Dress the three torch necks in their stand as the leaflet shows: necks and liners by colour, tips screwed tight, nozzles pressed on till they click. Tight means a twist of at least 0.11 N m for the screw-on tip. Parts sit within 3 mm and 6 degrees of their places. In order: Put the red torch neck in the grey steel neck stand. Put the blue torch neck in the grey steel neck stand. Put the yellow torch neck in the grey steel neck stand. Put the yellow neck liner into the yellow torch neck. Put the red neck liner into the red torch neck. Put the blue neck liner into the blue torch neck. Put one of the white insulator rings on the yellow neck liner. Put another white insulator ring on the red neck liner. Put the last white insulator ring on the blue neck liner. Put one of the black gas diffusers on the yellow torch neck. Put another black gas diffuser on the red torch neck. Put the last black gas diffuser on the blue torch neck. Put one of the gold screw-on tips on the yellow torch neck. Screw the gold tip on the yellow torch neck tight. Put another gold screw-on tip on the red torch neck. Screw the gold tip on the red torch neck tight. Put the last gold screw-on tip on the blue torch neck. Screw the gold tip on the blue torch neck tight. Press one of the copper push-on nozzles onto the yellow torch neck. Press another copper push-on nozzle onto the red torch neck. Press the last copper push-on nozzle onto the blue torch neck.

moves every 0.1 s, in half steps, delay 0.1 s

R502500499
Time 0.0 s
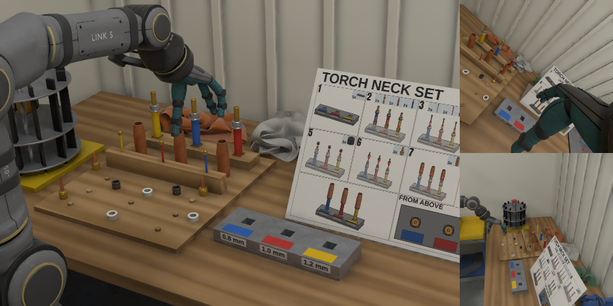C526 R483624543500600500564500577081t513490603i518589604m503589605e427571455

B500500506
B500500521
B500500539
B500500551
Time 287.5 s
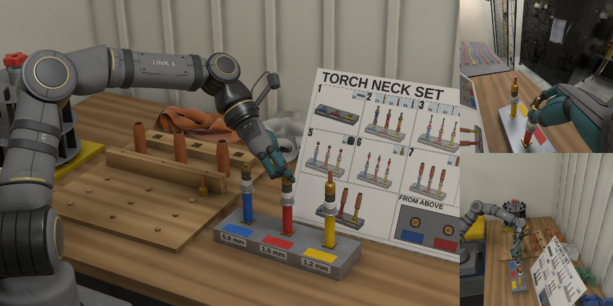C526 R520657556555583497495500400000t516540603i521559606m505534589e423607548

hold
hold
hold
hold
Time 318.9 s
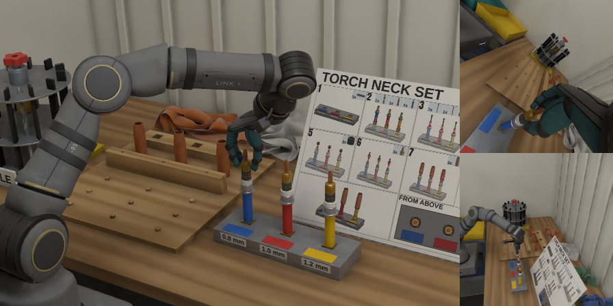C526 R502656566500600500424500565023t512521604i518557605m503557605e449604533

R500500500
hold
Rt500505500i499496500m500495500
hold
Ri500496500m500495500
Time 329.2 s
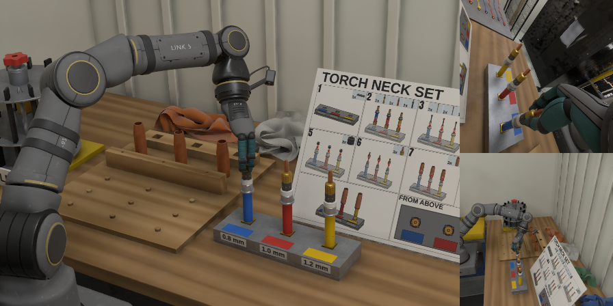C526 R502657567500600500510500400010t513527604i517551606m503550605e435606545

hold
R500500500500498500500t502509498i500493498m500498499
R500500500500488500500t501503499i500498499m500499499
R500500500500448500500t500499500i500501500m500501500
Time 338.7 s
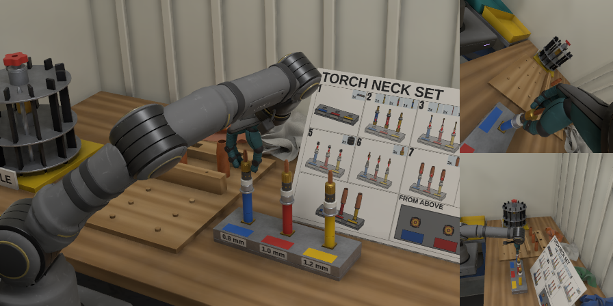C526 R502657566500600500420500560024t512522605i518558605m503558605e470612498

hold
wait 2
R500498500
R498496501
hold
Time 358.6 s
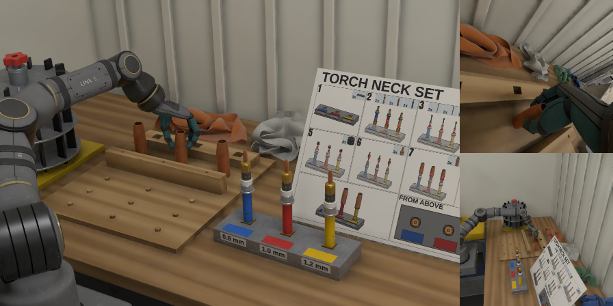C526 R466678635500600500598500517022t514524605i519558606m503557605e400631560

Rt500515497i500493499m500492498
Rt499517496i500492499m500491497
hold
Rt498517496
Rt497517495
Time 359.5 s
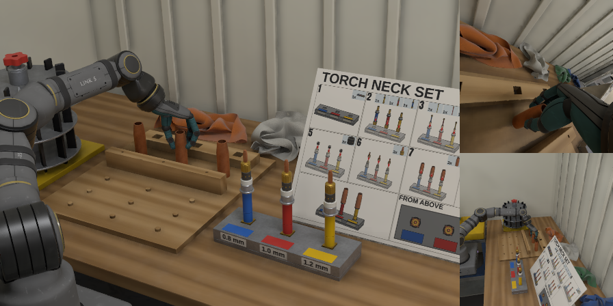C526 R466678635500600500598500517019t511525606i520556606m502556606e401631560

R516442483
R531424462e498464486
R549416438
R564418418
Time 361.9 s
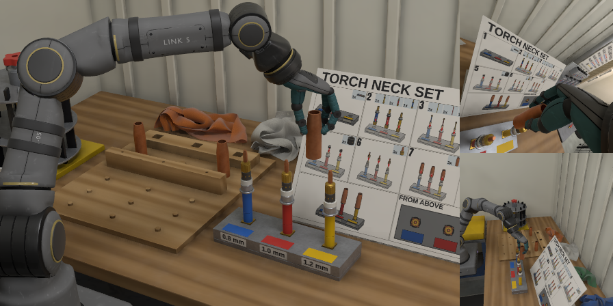C526 R534633549499600500598501518019t510525606i520556606m502557606e432596533

R532502460
hold
R509500493
hold
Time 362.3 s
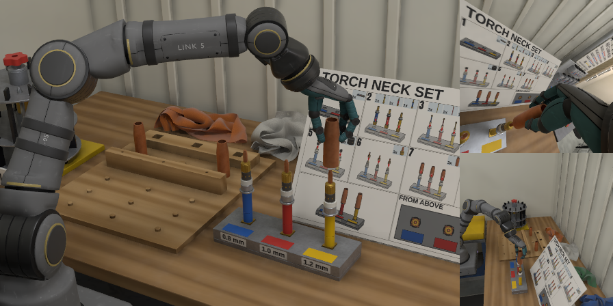C526 R538633544500600500598500518019t510525606i520556606m502557606e435597531

R502500499
R500500500
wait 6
R501500502
hold
hold
hold
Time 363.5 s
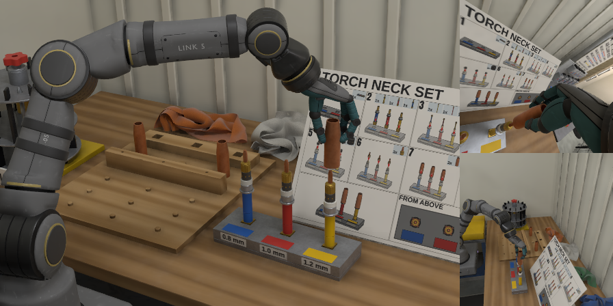C526 R538633544500600500598500517019t510525606i520556606m502557606e435597531

hold
R500498500
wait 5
R498504501
R498512501
R498522501
R498532501
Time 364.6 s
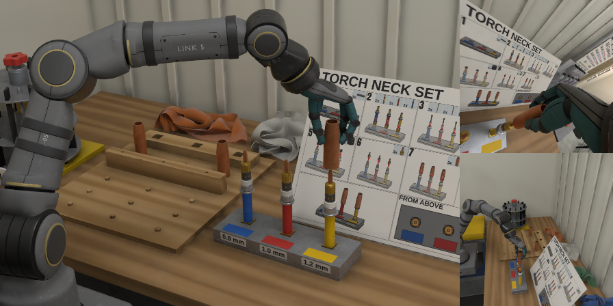C526 R538635544500600500598500518019t510525606i520556606m502557606e435596532

R500544500
R500554500
R500558500e497506511
R500558500
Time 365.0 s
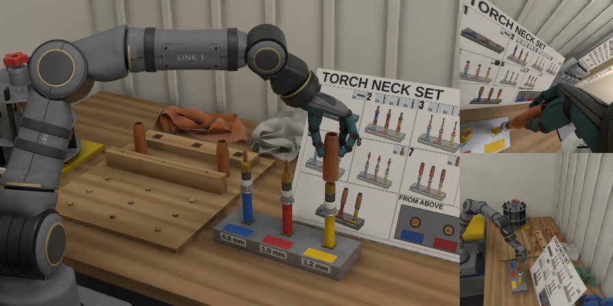C526 R538642544500600500598500518019t510525606i520556606m502557606e434597532

R500548500
R500538500
R500528500
R500522500
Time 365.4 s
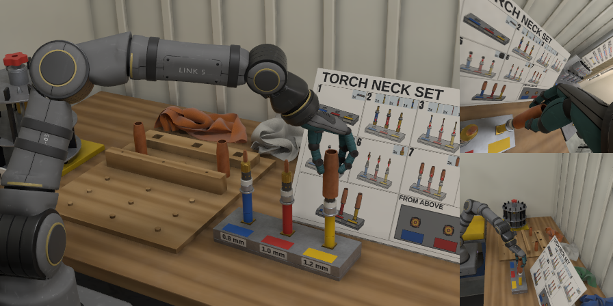C526 R537649544500600500598500517019t510525606i520556606m502557606e434597533

R500518500
R500518500
R500518500
R500520500
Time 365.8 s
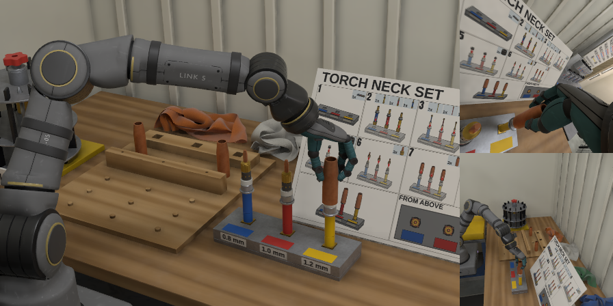C526 R537652544500600500598500517019t510525606i520556606m502557606e434598534

R500520500
R499520498
R499518498
R500516500
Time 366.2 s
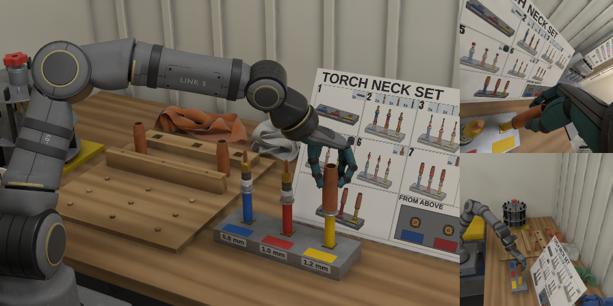C526 R537655544500600500598500517019t510525606i520556606m502557606e435598534

R500512500
R500512500
hold
hold
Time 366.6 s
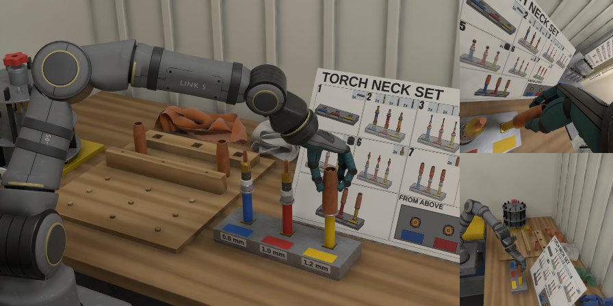C526 R537656544500600500598500517019t510525606i520556606m502557606e435598534

hold
Rt500513497i499495499m501493498
R500504500t500504499i500498499m500497499
R500490500t500499500i500501500m500501500
R499468502t500499500i500502500m500501500
R494438514t500499500i500502500m500502500
R481414530t500498500i500503500m500502500
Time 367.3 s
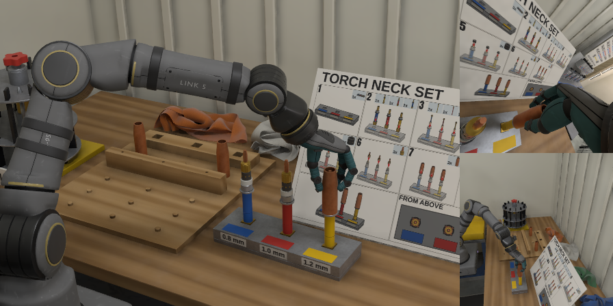C526 R537654544500600500598500517023t509523606i520558606m502559606e434597533

R462426565t501494499i500505499m500505499e463498515
R441452595t502490499i499508499m501509499e447506527
R428484620i498505500e438514538
R420506630t502495499i498502500m501503500e435520543
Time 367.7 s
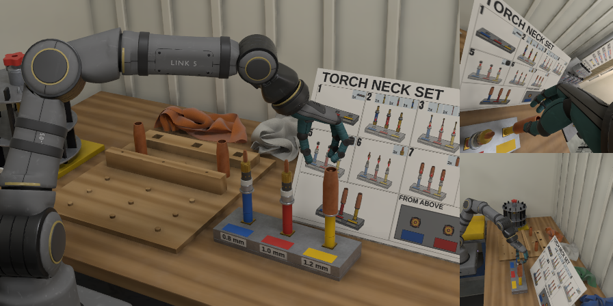C526 R533644551500600500598500518032t510518605i520562606m502563605e430597535

R417520633t502499500m501499501
R417528633m500497501
R417534633t501501500m500497500
R419538633
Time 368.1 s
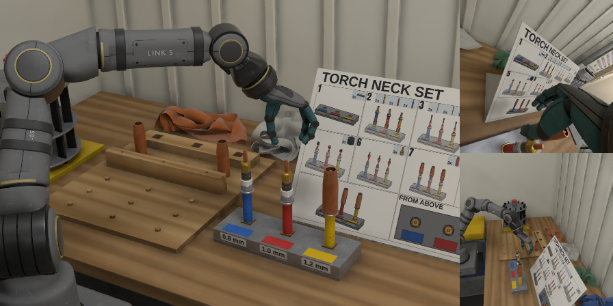C526 R521646571500600500598500517039t512514605i518564606m503566606e420600541

R419540633
R419542633
R419544633e463558548
R420544630
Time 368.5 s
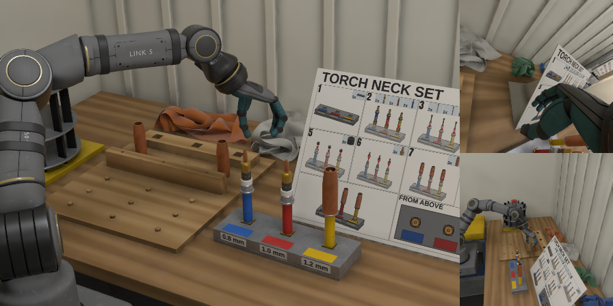C526 R506653594500600500598500517037t513515605i518564606m503564605e412609550

R421544628
R426542620502500499500
R437536601
R451530578
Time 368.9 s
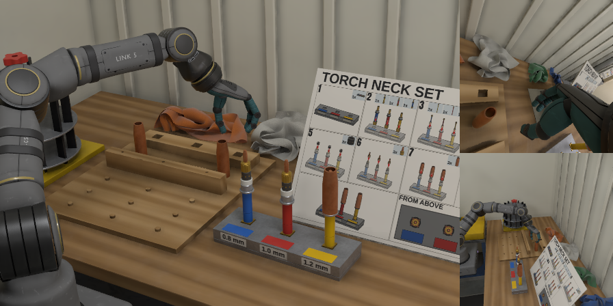C526 R495659613500600500599500517037t513515605i518564606m503564605e409618556

R470520550
hold
hold
R499500502
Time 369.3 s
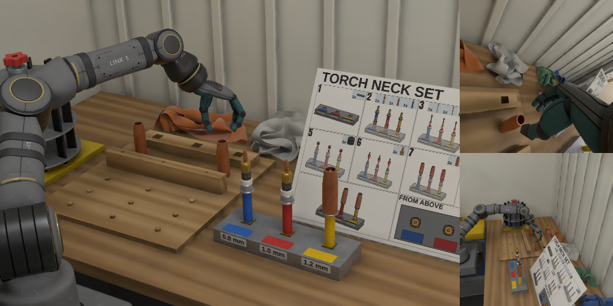C526 R489662621500600500599500517037t513515605i518564606m503564605e409621558

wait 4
R501498498
R503498497
hold
hold
hold
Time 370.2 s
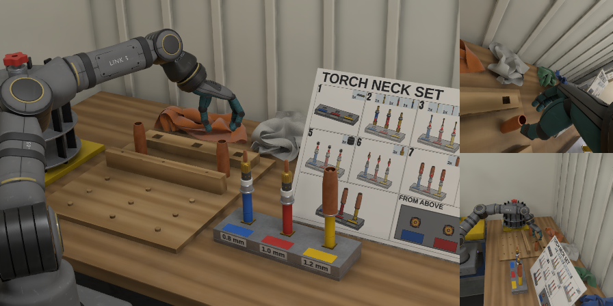C526 R489662622500600500598500517037t513515605i518564606m503564605e409621558

hold
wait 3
R501524498
R501550498
R501574498498500501500
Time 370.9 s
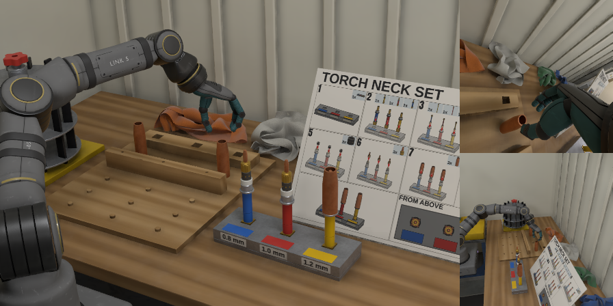C526 R489663621500600500598500517037t513515605i518564606m503564605e409621558

R502580499
R502570499
R502556499
R501534498e493518506
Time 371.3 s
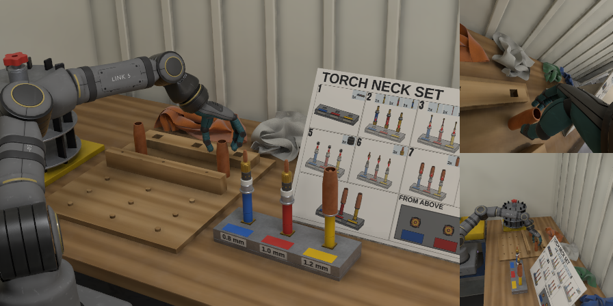C526 R489676621500600500598500517037t513515605i518564606m503564605e408625560

hold
hold
hold
hold
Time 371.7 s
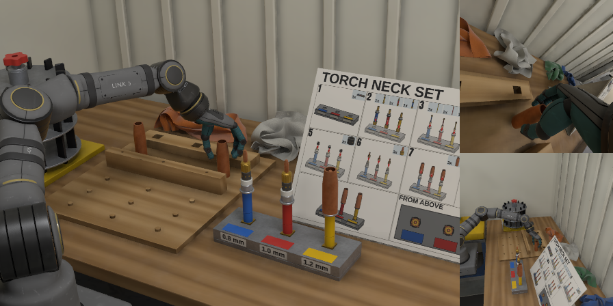C526 R489678621500600500599500517037t513515605i518564606m503564605e407626560

Rt501506500i500494500m500494500
R502500499t500510501i501495501m500495502
Rt501511500i501494500m500493500
Rt501511500i501493500m500492499
Rt501514498i500492499m500491498
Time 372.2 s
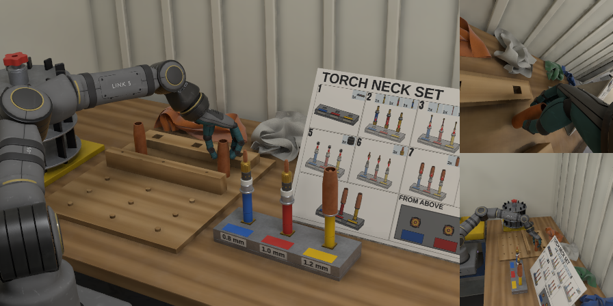C526 R489678621500600500598500517022t513523605i519559606m503557606e407626560

Rt501516496i500491498m500491497
Rt500517496i499490497m500490496
Rt499517496
hold
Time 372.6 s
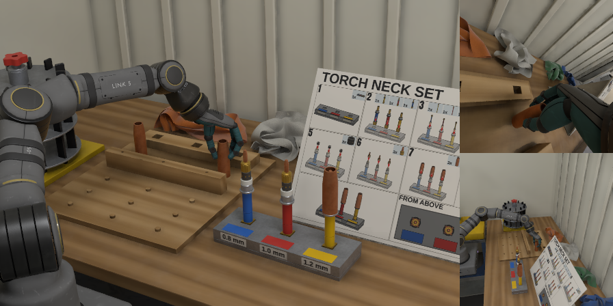C526 R489678621500600500598500517019t513524606i519556606m502554605e407626560

hold
hold
R501482498
R505464495
R513440473
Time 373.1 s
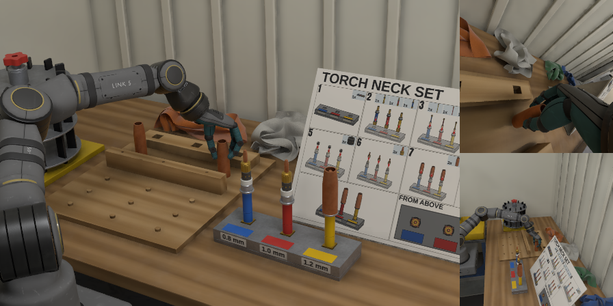C526 R489677621500600500599500517019t513524606i519556606m502554605e408626560

R525424447
R538414419
R546410398
R553412385
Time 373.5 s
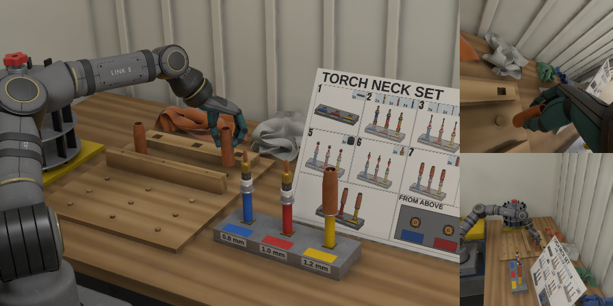C526 R494665612500600500598500517019t513524606i519556606m502554605e407617555

R556414381e507434452
R557418378e512440453
R559420376
R559424376
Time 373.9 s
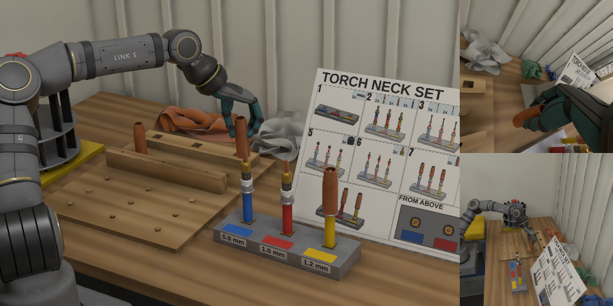C526 R502652594500600500598500517019t513524606i519556606m502554605e409607548

R558424374
R558426374
R560428373
R559434376
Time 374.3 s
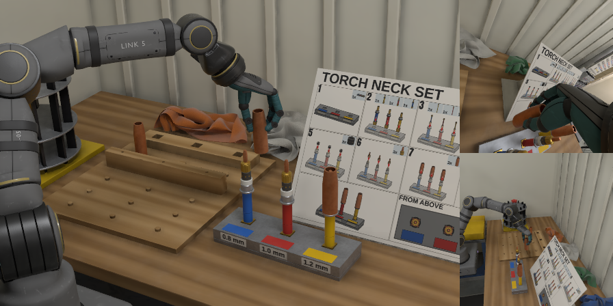C526 R510642577500600500598500517019t513524606i519556606m502554605e412601542

R556444381
R547462400
R536480421
R524494452
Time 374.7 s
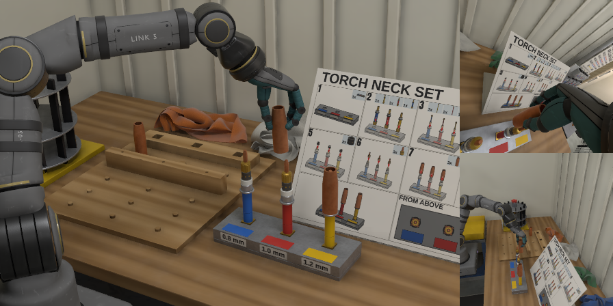C526 R519634558500600500598500517019t513524606i519556606m502554605e418594532

hold
R506500490
hold
hold
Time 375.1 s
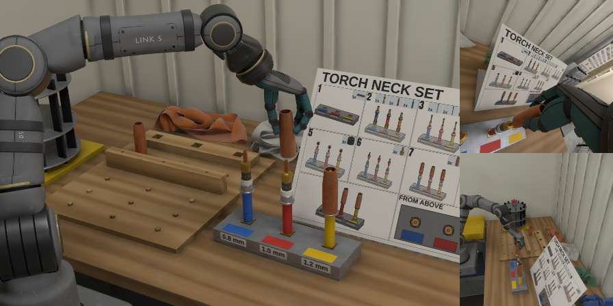C526 R520634555500600500598500517019t513524606i519556606m502554605e419594531

hold
hold
hold
R501500502
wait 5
R498504501
R494510502
R494520500e491504507
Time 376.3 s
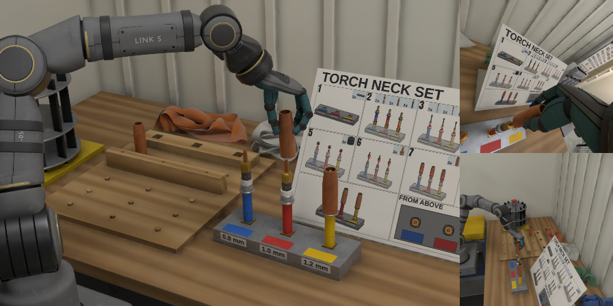C526 R520634555500600500598500517019t513524606i519556606m502554605e418594531

R496530499
R500544500
R500554500
R500558500
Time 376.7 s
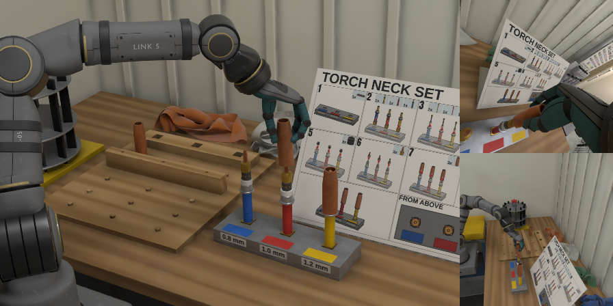C526 R519639555500600500598500517019t513524606i519556606m502554605e417594532

R500556500
R500548500
R502538499
R502528499
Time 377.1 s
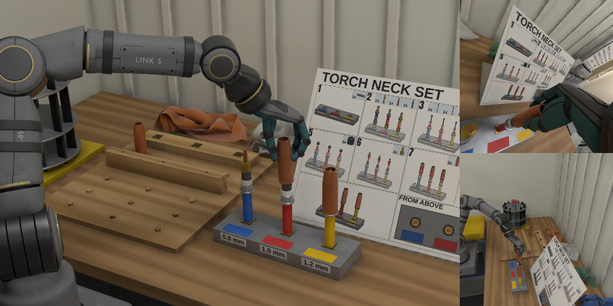C526 R519647555500600500598500517019t513524606i519556606m502554605e417595533

R500522500
R500518500
R502518499
R502518499
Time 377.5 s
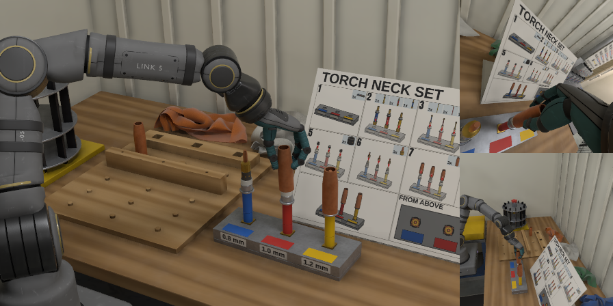C526 R519651555500600500599500517019t513524606i519556606m502554605e418595533

R504520501
R504520501
R504520499
R502518499
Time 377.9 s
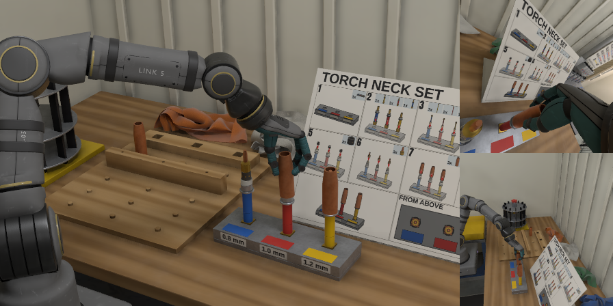C526 R520655555500600500598500517019t513524606i519556606m502554605e419595533

R502516499
R502514499
R502512499
hold
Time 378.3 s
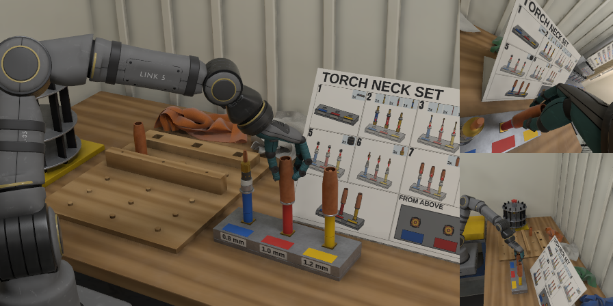C526 R520656555500600500598500517019t513524606i519556606m502554605e419595534

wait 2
R501508502t500513497i499494499m501494498
R501504502t500504499i500498499m500498499
R501490502t500499500i500501500m500501500
R499470502t500499500i500501500m500501500
R493438510500498500500t500499500i500502500m500502500
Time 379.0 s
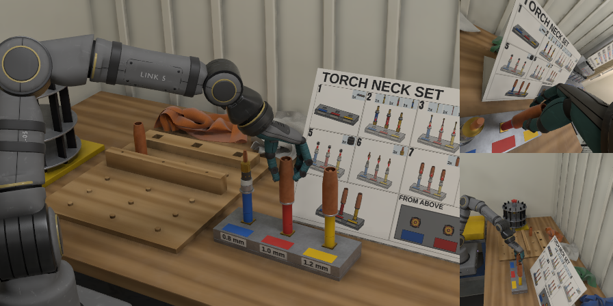C526 R520656555500600500598500517022t513522606i519557606m502556605e419595533

R480416524500496500500t500498500i500502500m500502500
R457424554500492500500t500494499i500505500m500505500e461502503
R433448581501488502500t500490498i499510500m501510500e449508510
R414476603501482502500t500493499i499508500m501509500
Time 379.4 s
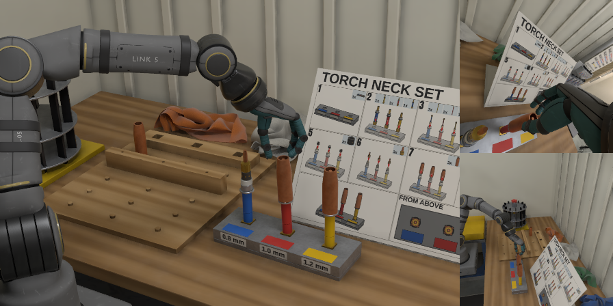C526 R515645561500600500598500520032t512517606i519562606m502561605e414595533

R405494614500478500500t500497499i499503500m501505500
R404508616500474500500i500498500m501500500
R404514616500472500500
R404520616501466502500
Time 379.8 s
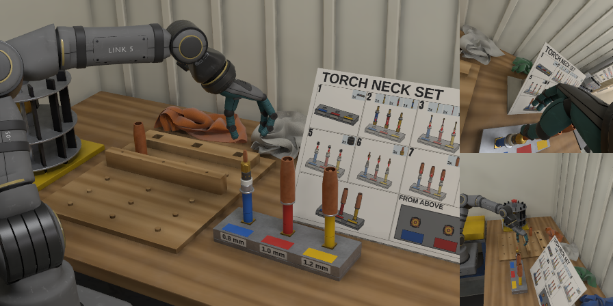C526 R500645579500600500595500532038t512514605i518565606m503565605e405597535

R404522616501464502500m500499500
R404524616501458502500
R404526616500456500500
R404528616500456500500e488510508
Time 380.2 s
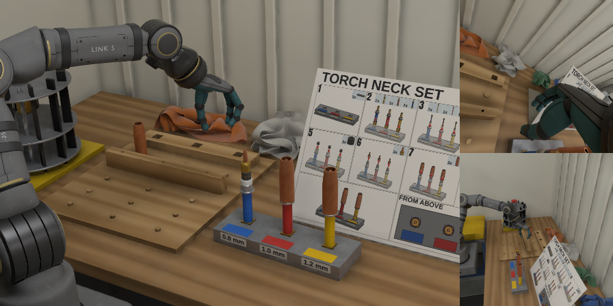C526 R487648594500600500588500548038t512514605i518564606m504564605e402598534

R404528616502456501500e491512513
R403530614501456502500
R403530614501458502500
R405530614501460502500
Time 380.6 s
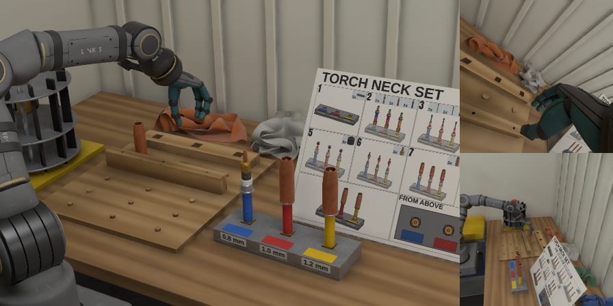C526 R471653614500600499572500569038t512514605i518564606m504564605e400600537

R406530616502464501500
R406532616502468501500
R407532613502472501500
R408532611502478499500e494556554
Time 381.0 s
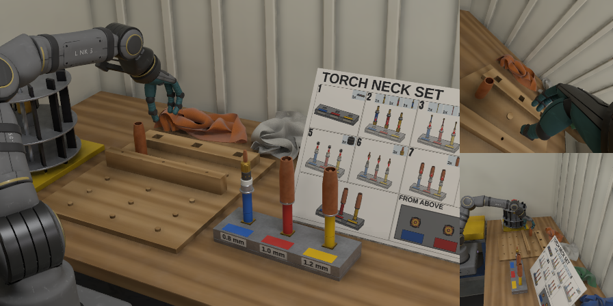C526 R458657629500600499560500580038t512514605i518564606m504564605e401604541

R413530603501482502500e497560555
R427526587500486500500e499556548
R444522568501490502500e503546539
R466514543
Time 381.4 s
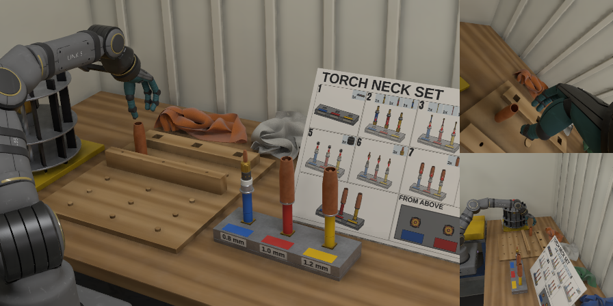C526 R445661645500600499552501585038t512514605i518564606m504564605e400612550

R483506521502496501500
hold
hold
hold
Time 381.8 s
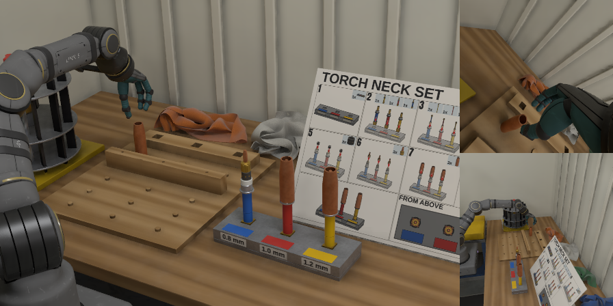C526 R441662649500600500550500586038t512514605i518564606m504564605e400616552

hold
hold
R504498499
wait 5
R504524499
R504548501
R504572501499500498500
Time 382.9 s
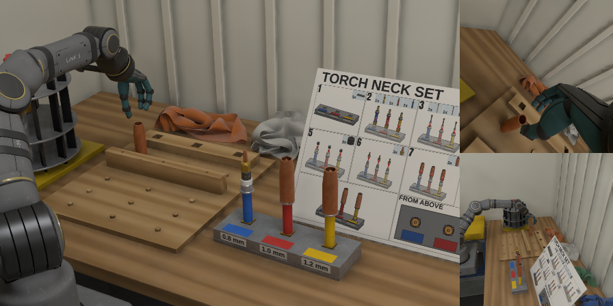C526 R442663649500600500550500586038t512514605i518564606m504564605e400616552

R504580501
R502570499
R504556499
R501534498
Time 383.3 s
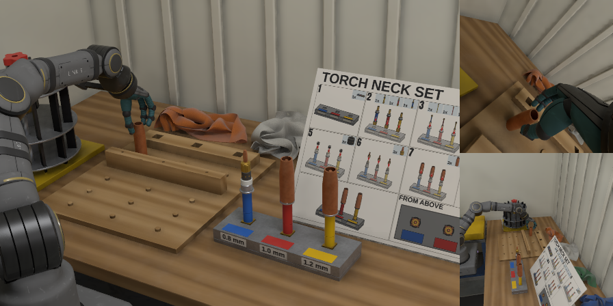C526 R442674649500600500550500586038t512514605i518564606m504564605e399618554

hold
hold
hold
hold
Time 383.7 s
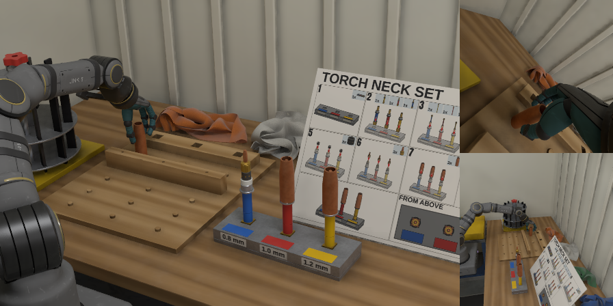C526 R442678649500600500550500586038t512514605i518564606m504564605e399619554

Rt501508500i499495500m500494500
Rt501511501i501495501m499495502
Rt501511500i501493500m500493500
Rt501512499i501492499m500492498
Rt501516497i500491498m500491497
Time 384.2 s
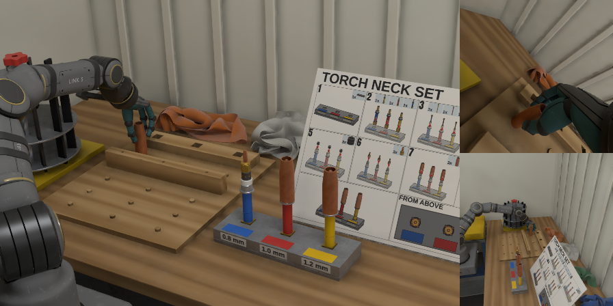C526 R442678649500600500550500586023t513523605i519559606m503558606e399619554

Rt501516496i499491498m500491497
Rt500517496i499491498m500491497
Rt499517496
Rt498517496
